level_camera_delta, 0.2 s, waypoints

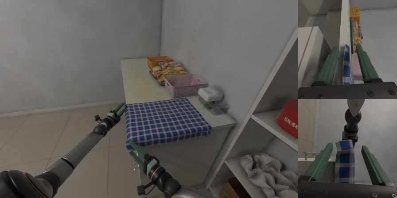R -78 505 354, -71 -2 71, 5 -100 2, 66. L -171 489 651, 34 4 94, -1 -100 4, 40. Head 32 33. Camera 1237, 0 54 84, 100 0 0

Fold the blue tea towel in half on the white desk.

R492500509500500500500 L505500506500500500500 E499500
